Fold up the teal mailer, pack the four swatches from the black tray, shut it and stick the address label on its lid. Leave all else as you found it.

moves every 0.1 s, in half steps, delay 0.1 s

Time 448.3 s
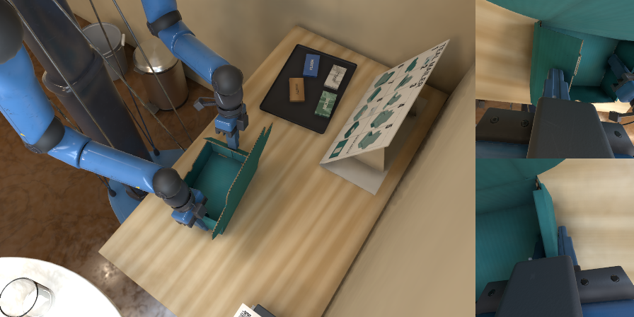C561 R468773345533593483455500411013e376693378 L489743393503597475456479413000e442696473

L493520484
L496520489500500498500
L498518491501500496500
L498518491
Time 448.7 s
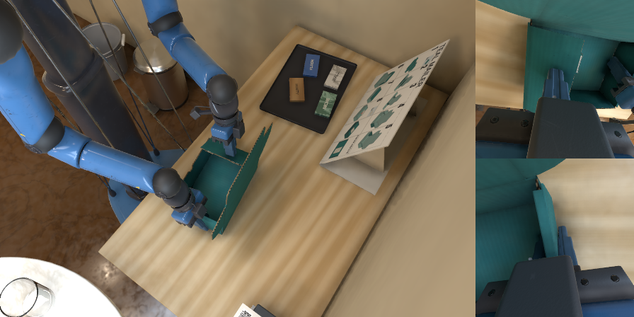C561 R468773345533593483455500411013e376694378 L487747390505597476455480413000e442696472

L497520493503500496500
L499518496
L499514496500500498500
L500508498
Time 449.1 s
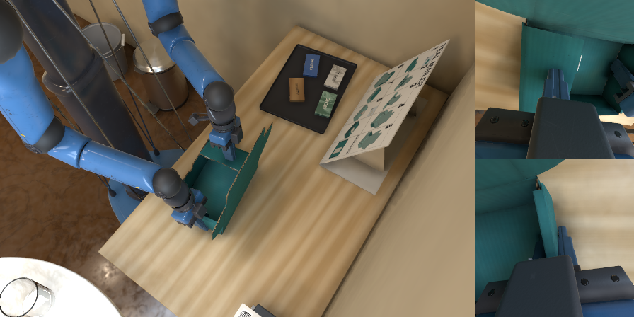C561 R468773345533593483455500411013e376694378 L487751389507597477455483412000e443696472

hold
L500502500
hold
L502502500502500500540
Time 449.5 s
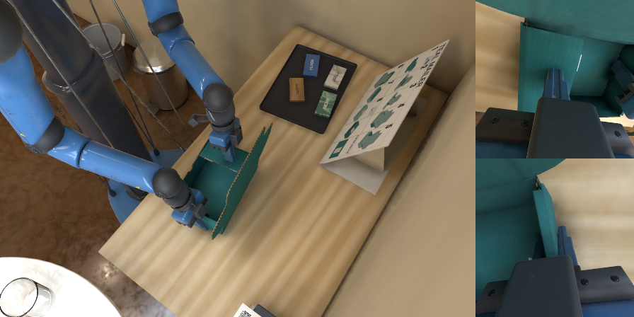C561 R468773345533593483455500411013e376694378 L487752389508597477455482413000e443696472

L503502505502498498540
L504502509503498496540
L506502511503500495540
L506502511503500495540
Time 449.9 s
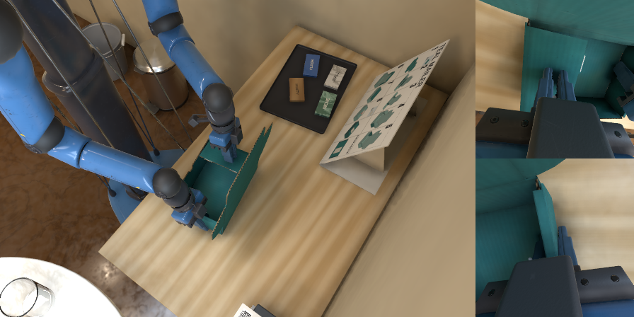C561 R468773345533593483455500411013e376694378 L487752390510597478455485412024e442696473

L506502509503500495528
L506502509503500496500
L506502509503500496500
L508502510505498495500
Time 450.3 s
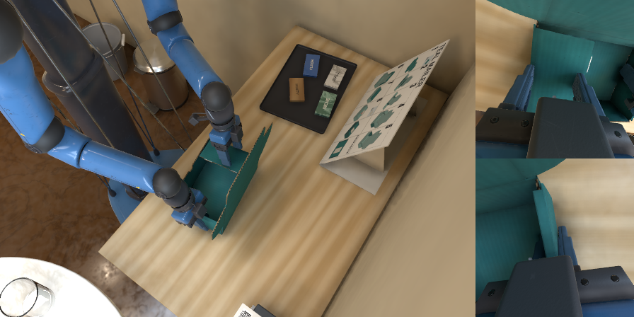C561 R468773345533593483455500411013e376694378 L489752393513597480455488412060e442696474

L508502510505498495500
L508502510503500495500
L509502508503500495500
L507502504503500495500
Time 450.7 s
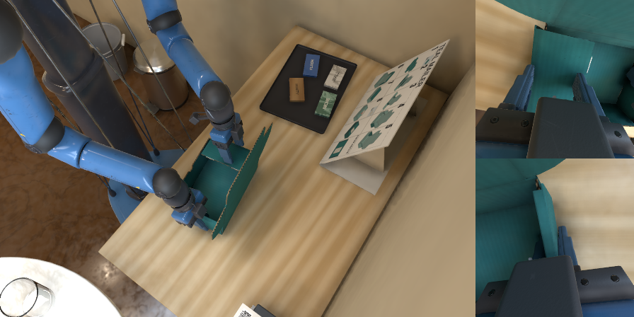C561 R468773345533593483455500411013e376694378 L490752395517597483455492411060e441696475

L504504499503500495500
L503506496501500494500
L503508496
L505510497501500496500
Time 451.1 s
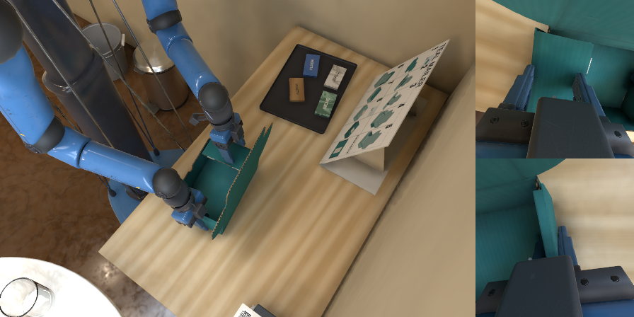C561 R468773345533593483455500411013e376694378 L491753395520597484455495411060e441696475

L505512497501500494500
L503512496
L503514496501498496500
L505518497501498496500
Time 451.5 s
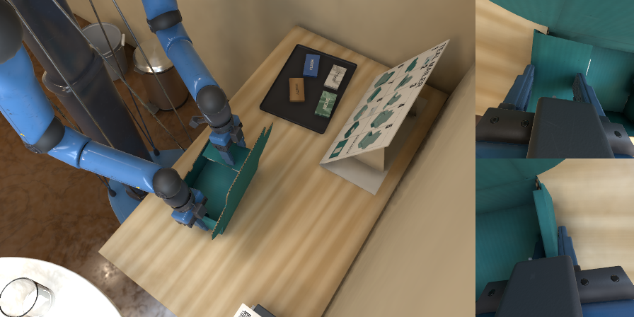C561 R468773345533593483455500411013e377694378 L491754394523596485455497411060e442696474

R502500498500500500500 L502500500500500502500
hold
hold
hold
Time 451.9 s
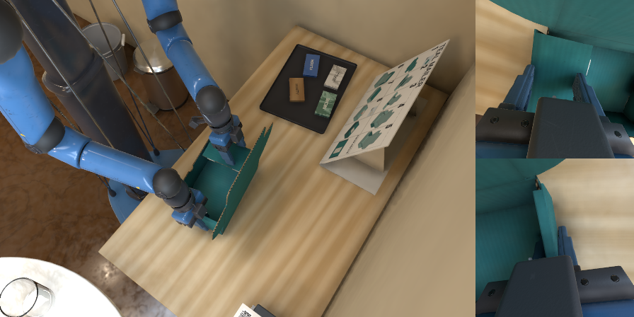C561 R469773345533593483455500411013e376694378 L491754394523596485455497411060e442696474

hold
hold
L500502502500500498516
R500500500 L501500504505500495500
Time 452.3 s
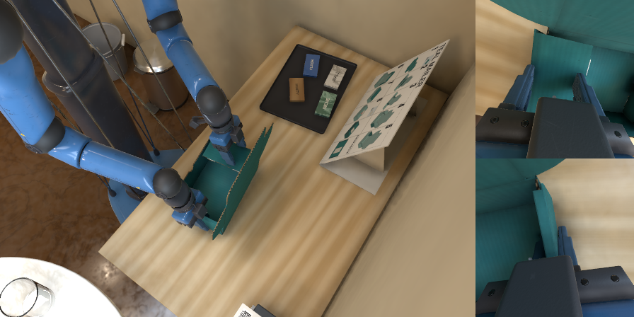C561 R468773345533593483455500411013e377694378 L491754394523596485455497411060e442696475

L503498507507500495500
L501498504505500497500
hold
hold
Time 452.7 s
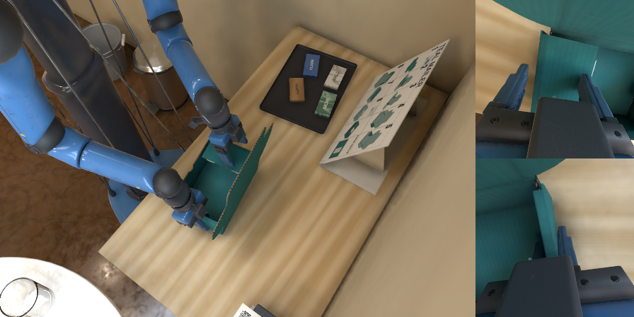C561 R468773345533593483455500411013e376694378 L491754395526596488455501411076e442696474

L500502500
L502508498
L502512498498500500500
L502512500
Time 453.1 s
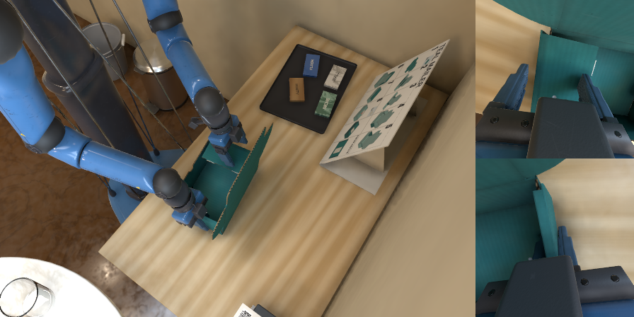C561 R468773345533593483455500411013e376694378 L492755395526596488455501411076e442696474

L502512502500500498500
L502514500500500498500
L504514501498500498500
L506514501499498496500
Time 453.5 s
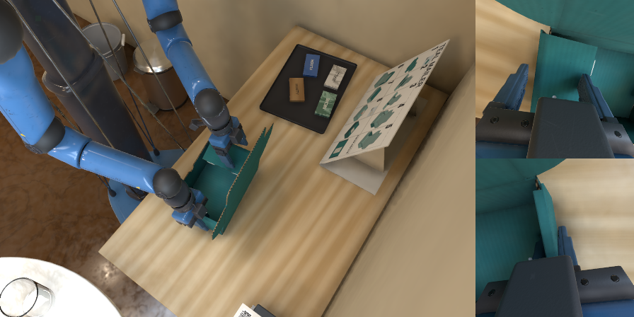C561 R468773345533593483455500411013e377694378 L492757395527595487455500411076e442696475

L505514503
L505514503499500496500
L507514504
L507512506501500496500
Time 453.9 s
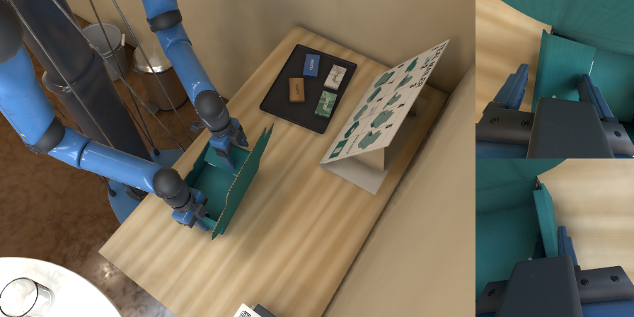C561 R468773345533593483454500411013e377694378 L492760395529595485455500411076e441696476

L507512506499500496500
L505514507
L505512505500498498500
L503506505
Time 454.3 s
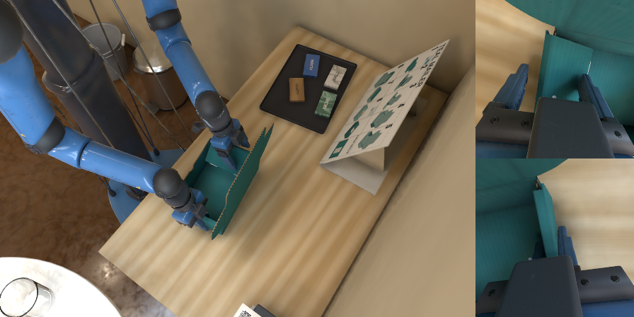C561 R468773345533593483454500411013e377694378 L493762396530594484455499411076e441696476

hold
L502500500500500498500
hold
hold
L502502502500500498460
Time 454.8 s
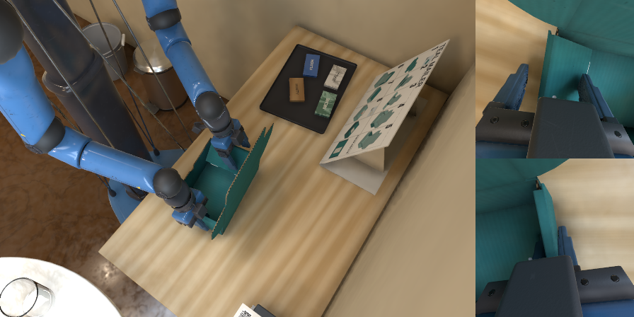C561 R468773345533593483454500411013e377694378 L494762396531594484455500411076e441696477

L505506505500500498460
L507508507500500498460
L507510507500498498460
L505512505500498498471
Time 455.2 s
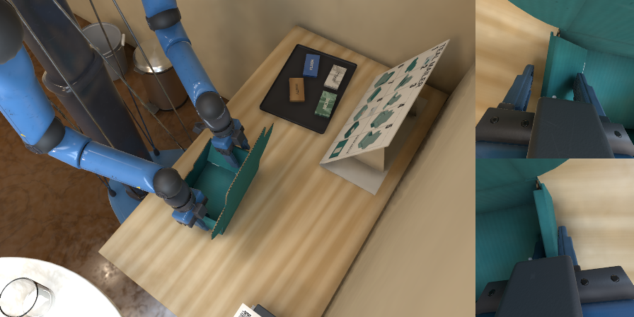C561 R469773345533593483455500411013e376694378 L494763397532593483455500411046e440696477

L503512505500500498500
L502510502
L502510500500500498500
L502512500
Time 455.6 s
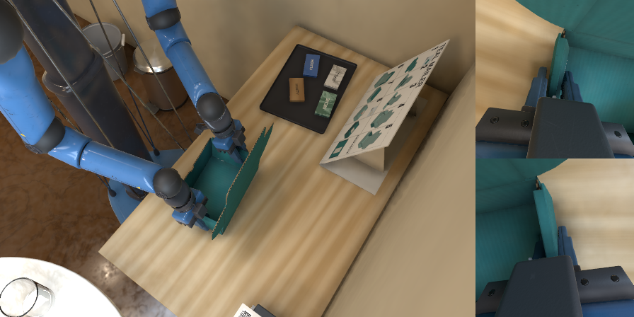C561 R468773345533593483455500411013e377694378 L495766397533593483455500411025e440696477

L502512502
L502516502500500498500
L502518502
R500500500500500500500 L500500500500500500500
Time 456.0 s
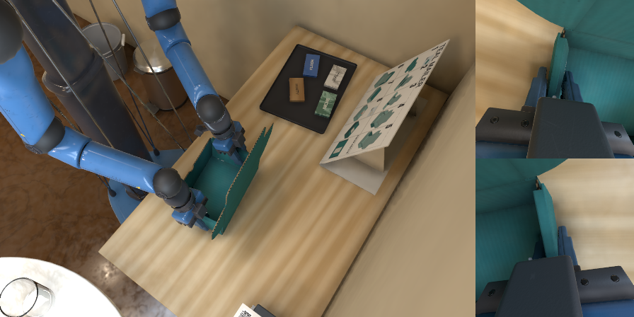C561 R468773345533593483455500411013e377694378 L495768397534592482455499411025e440696477

L501494504502500500500
hold
hold
hold
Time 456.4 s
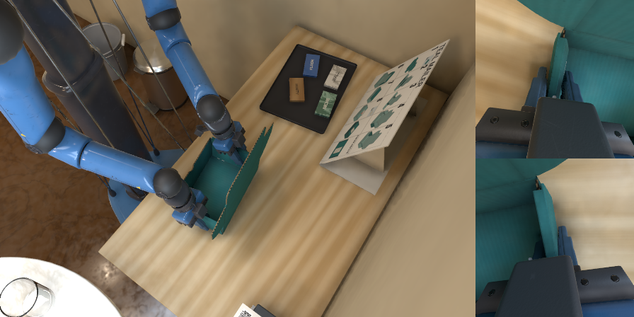C561 R468773346533593483455500411013e377694378 L495767397534592483455500411025e440696477

hold
L500500502500500500509
L500500500502500500500
L497498495
L496496491
hold
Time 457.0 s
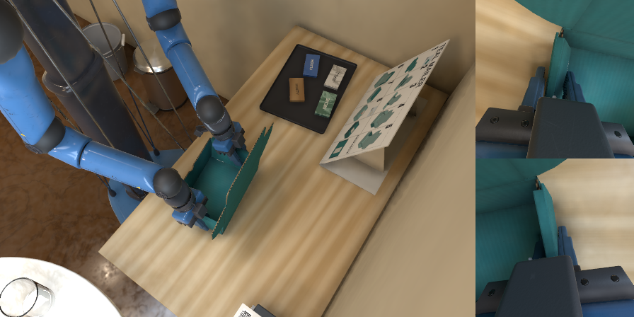C561 R468773345533593483455500411013e376694378 L495767396534593483455500411034e441696476

hold
L500506500
L500510502
L500512502
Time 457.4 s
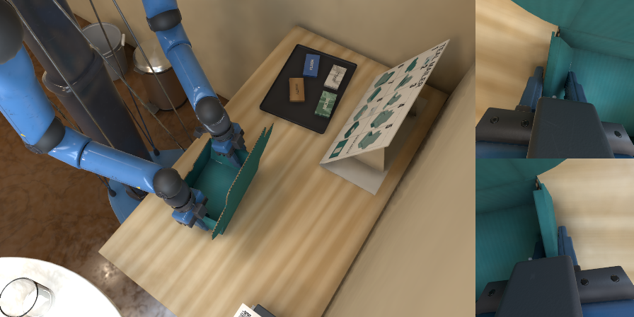C561 R468773345533593483455500411013e377694378 L494768396534593483455500411034e441696476

L502512500
L502512500
L500510500
L500506500502500500500
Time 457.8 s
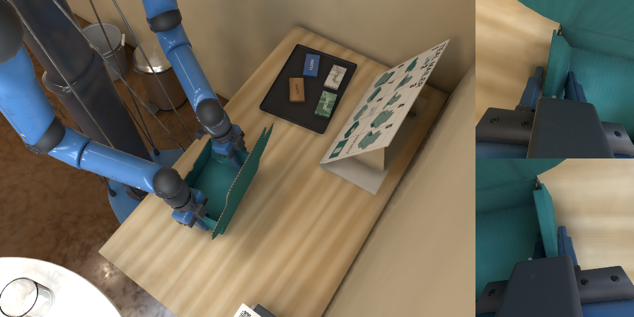C561 R468773345533593483455500411013e377694378 L495770396534593483455500411034e441696475

hold
hold
L500500500500500500497
L502500502500500500497
L503500505500500498497
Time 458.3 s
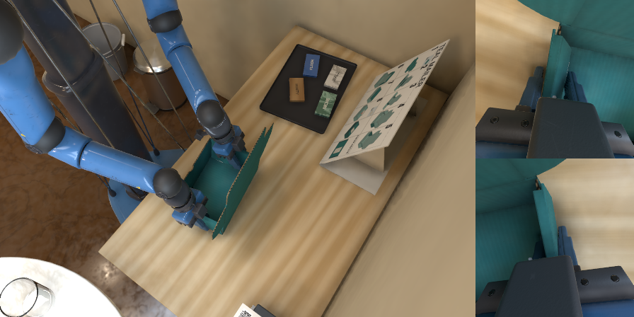C561 R468773345533593483455500411013e377694378 L495771396533593484455500411034e441696475

L503500505500500498497
L503498505500500500500
L501498504500500500497
hold
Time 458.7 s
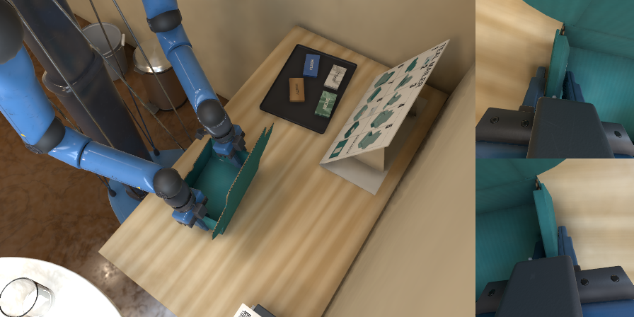C561 R469773346533593484454501411013e377694378 L495770396534593483455500411027e441696476

L500500502502500500497
hold
L502502502502500500497
hold
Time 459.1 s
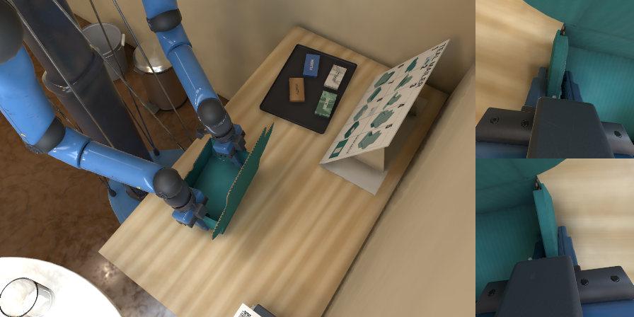C561 R469773346533593484455501411013e377694378 L495770396533593483455500411024e441696476

L500502502502500498497
L500500502
L500500502502500498497
L502500502502500498497
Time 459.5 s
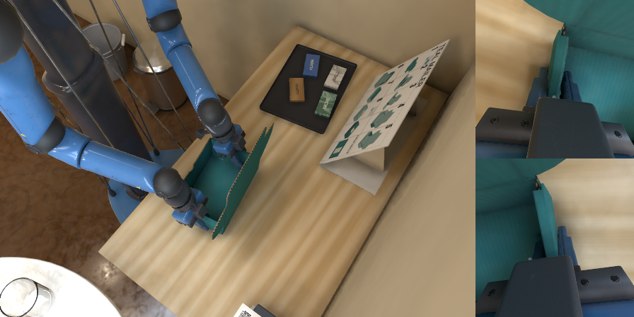C561 R469773346533593483455500411013e377694378 L495770396533593483455500411022e441696476

L502500502502500498497
L502500502502500498497
L500500502502500498497
L500500502502500498497
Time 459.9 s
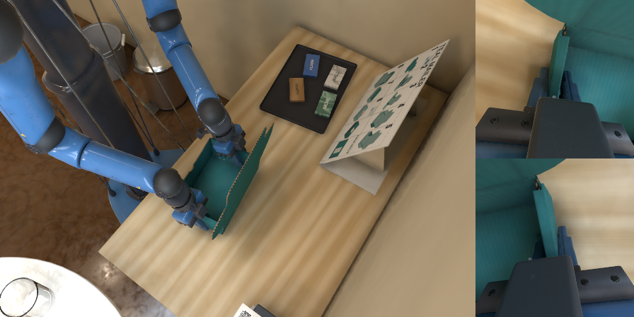C561 R468773346533593483455500411013e377694378 L495770396533593483455500411021e441696476

L500500502502500498497
L502500500502500498497
L502500500502500498497
L500500500502500498497
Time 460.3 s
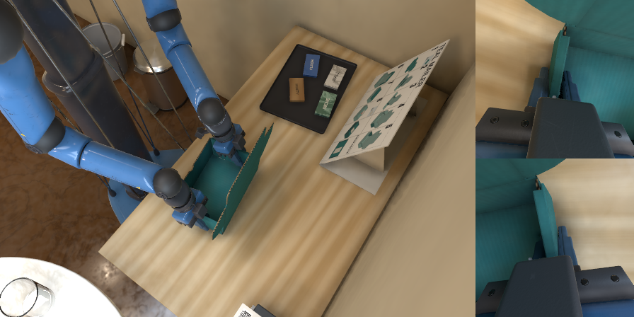C561 R468773345533593483455500411013e377694378 L495770397533593483455500411020e441696476

L500500500502500498490
L500500500502500498490
L500502500502500498492
L500500498502500500492
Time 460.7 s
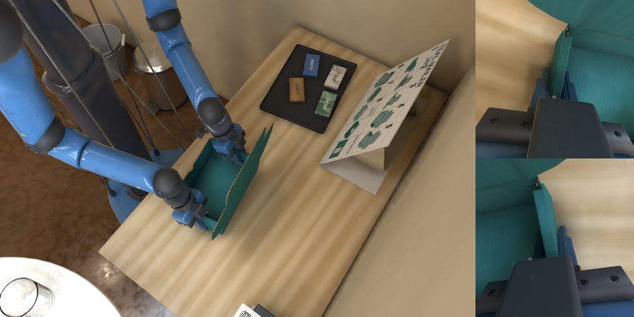C561 R468773345533593483455500411013e377694378 L495770397533593483455500411015e441696476

L500500498502500500493
L499500496502500500494
L499500496502500500494
hold
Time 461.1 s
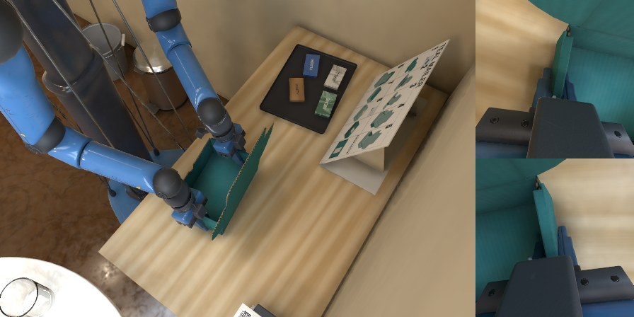C561 R468773345533593483455500411013e377694378 L495770397534593483455501411013e441696476

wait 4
L500500498500500500508
hold
hold
L500500498
L500502498
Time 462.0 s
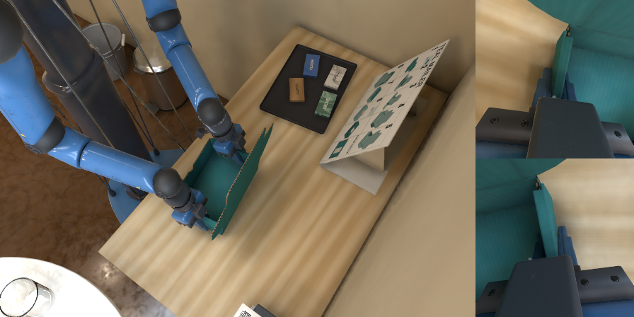C561 R468773345533593483455500411013e376694378 L495770397534593483455501411013e441696476

L500504500
L500506500
L500508498
L500510498
L500510498500498500508
L500512500
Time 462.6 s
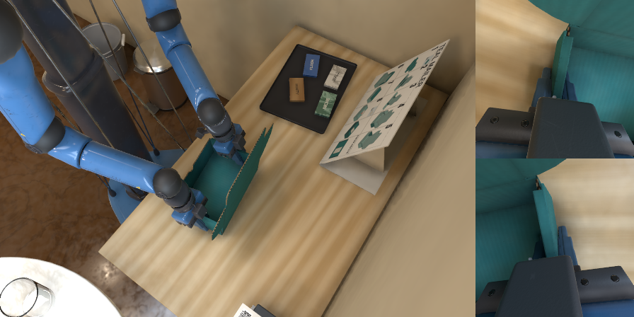C561 R468773345533593483455500411013e377694378 L495771397534593483455501411014e441696476

L502514500
L502514500502500500500
L502514500
L500514500
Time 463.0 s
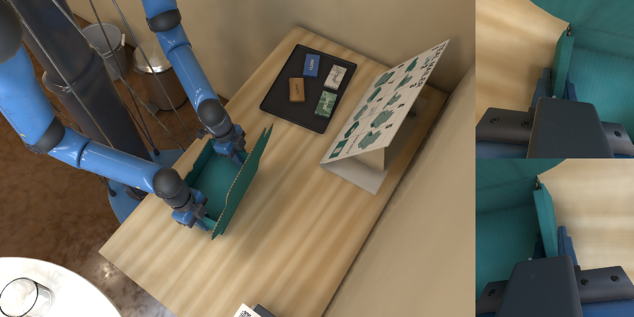C561 R468773345533593483455500411013e377694378 L495772397534593484455501411014e441696476

L500514500500498500508
L500514500
L500514500
L500514500
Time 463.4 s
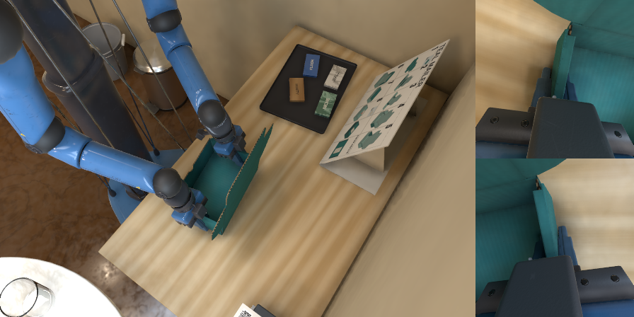C561 R468773345533593483455500411013e377694378 L495773397534593484455501411014e441696475

L502514500
L502514498
L502516498
hold
hold
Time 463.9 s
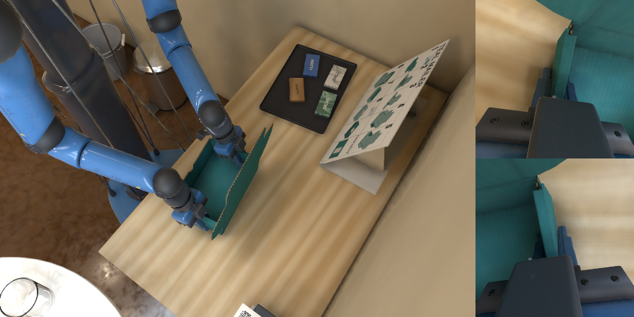C561 R468773345533593483455500411013e377694378 L495773397533593484455500411014e441696475

R502496502500500500519 L500506498500500498540
R502494502 L500498498500500498540
L500496498500500498540
L500498498500498498540
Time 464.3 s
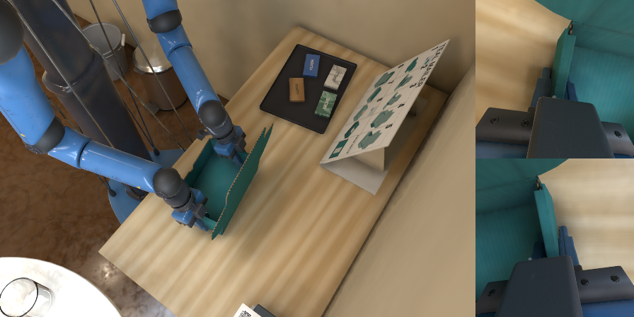C561 R468773345533593483455500411030e376694378 L495773397533593484455501411029e441696475

L500500500500498498540
R500498500 L500498500500500500532
R498490502 L494482501
R495480505 L489464502
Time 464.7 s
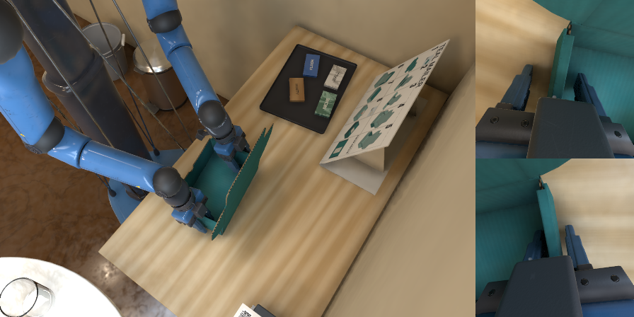C561 R468771346533593483455500411032e376693378 L495771397533593484455501411076e441696476

R493472507 L489454506
R491468504 L490448510
R491466504 L489440514501498504500
R491464504 L491434516502494509500
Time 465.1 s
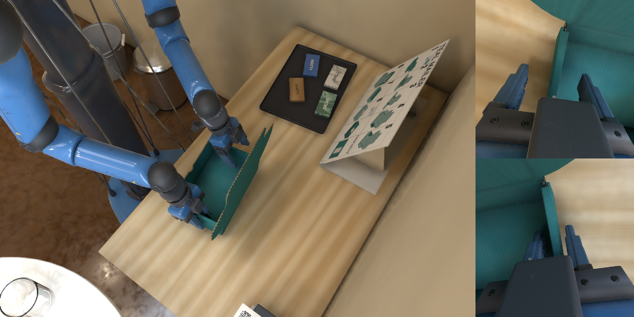C561 R466765347533593483455500411032e372692379 L492759399532593484455500410076e439695480

R494460499502500502500 L498440522502492511500
R495456495 L503450527504490511500
R493454494501500504500 L506466532502482511500
R491454494503500505500 L510482533498476508500
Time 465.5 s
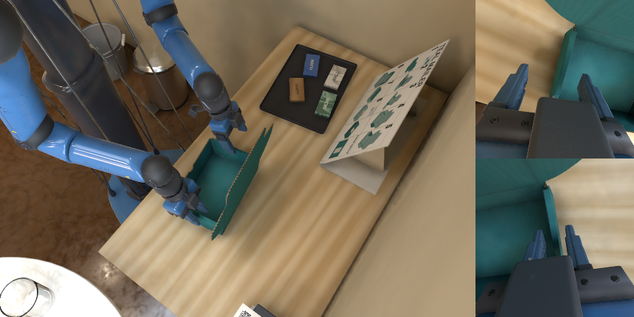C561 R465755346531594484455500411032e371692380 L492748405526596488464498407076e437695481

R492454490503500505500 L513490537498472508500
R490456488503500505500 L514490540496472507500
R489460485501500504500 L516490542496470507500
R489462482501500504500 L519490545498468510500
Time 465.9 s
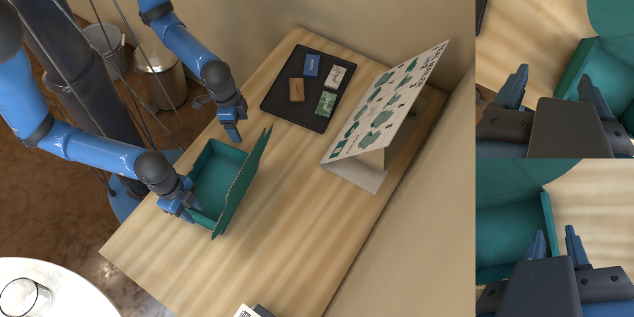C561 R462745344528595486455500411032e372692382 L495746414522597491485494401076e434695482

R491464476501500504500 L524492544498468510500
R492464470 L528494544496468507500
R493466466502500502500 L530496545496468507500
R493470466501500504500 L529494547498466510500
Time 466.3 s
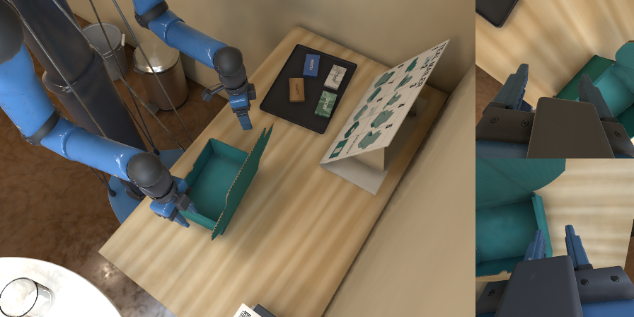C561 R460737337526596487455500411032e376693384 L501745424517598493511491401076e431694480

R493474464501500504500 L530496545498466510500
R495478462 L530498543498466508500
R495482464502500502500 L530500541499466506500
R492482468 L530498541499464504500
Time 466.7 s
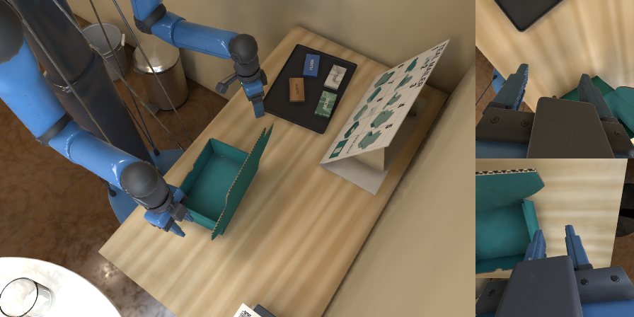C561 R459732329524596488455500411032e383694383 L508744433512599495537491407076e432695476

R492486470500500502500 L532498541501464504500
R495488474500500502500 L532500541501466504500
R499494485 L533500539500466502500
L535500538500464502500
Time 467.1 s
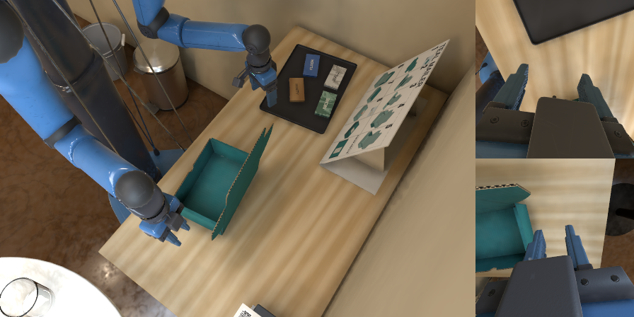C561 R458730324523597489455500411032e386695381 L515744442510599497561491421076e435696472

L535500538501466504500
L535500538501466504500
L533502537499466504500
L534504535500468502500
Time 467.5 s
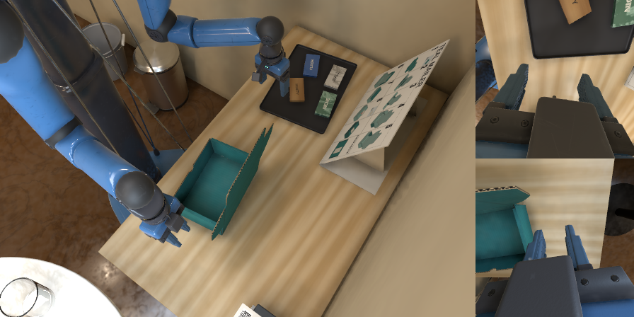C561 R458730324523597488455500411032e386695381 L523744451507600499580494440076e441696469

L532504533502470502500
L532502533501470504500
L532502531499472504500
L533502529500472502500
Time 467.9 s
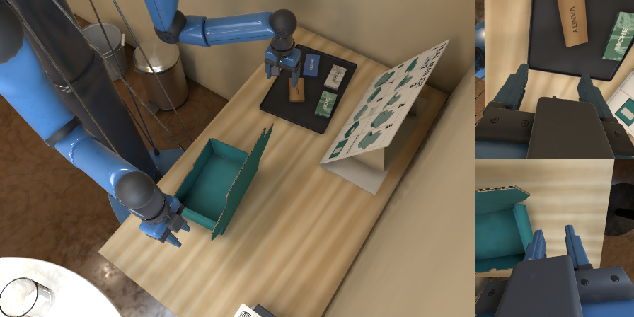C561 R458730324523597488455500411032e386695381 L530745458504600500591496460076e449696468

L529504526500474502500
L528504524500476502500
L528504522500476502500
L528504522502478502500
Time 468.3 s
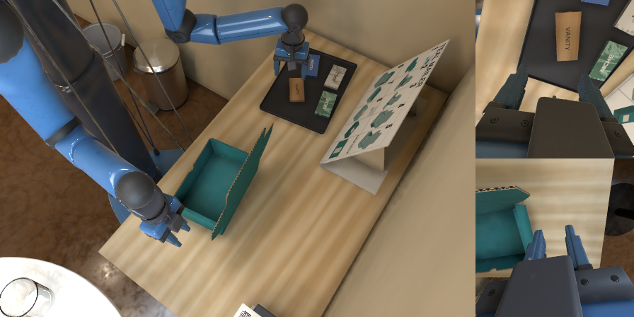C561 R458730324523597488455500411032e386695381 L537746464502600500598498478076e456696468

L527504520502480502500
L523506519500480502500
L521504517500482502500
L520502514500486500500
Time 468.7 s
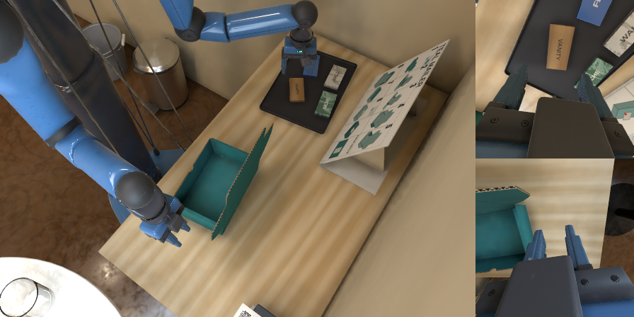C561 R458730324523597488455500411032e386695381 L542747468500600501600500493076e462695468

L513500509500492500500
hold
hold
hold
L498514498500500500492
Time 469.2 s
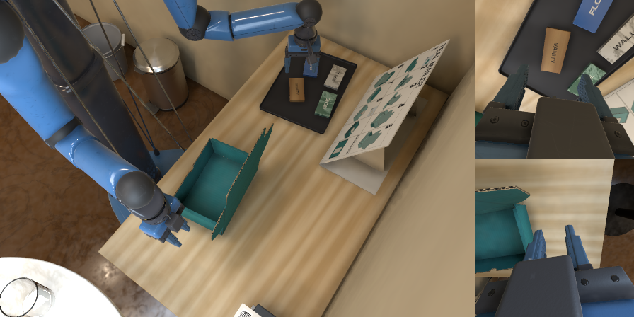C561 R458730324523597488455500411032e386695381 L544747469500600501600500497076e464694469

L498532498
L498544498
L498548498
L498554500
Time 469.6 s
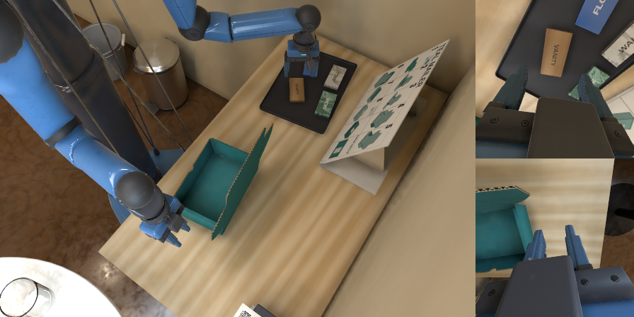C561 R458730324523597488455500411032e386695381 L543756468500600501600500497068e463694468

L498558500
L498556500500498498500
L500550500
L500544500
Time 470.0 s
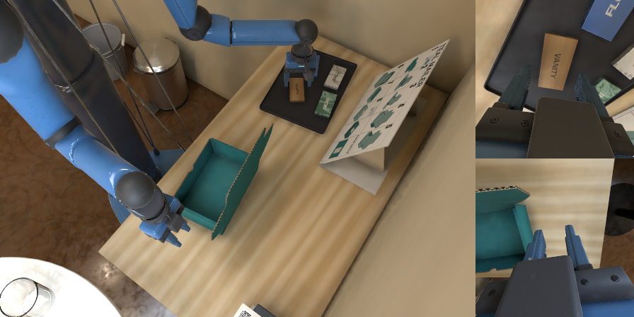C561 R458730324523597488455500411032e386695381 L543768468500600501600500498068e465694468

L500536500
L500520500
hold
hold
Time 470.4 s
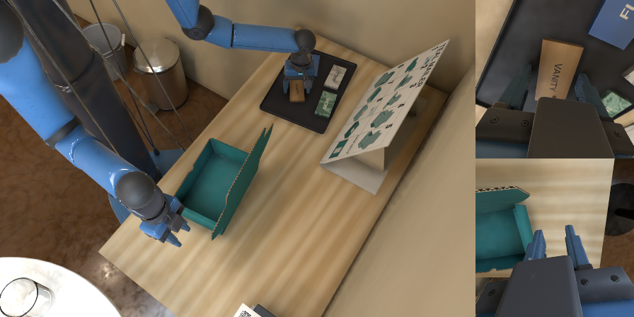C561 R458730324523597488455500411032e386695381 L543774468500600501600500498068e466694468

hold
L498500500500500500495
hold
hold
L500498500500500500495
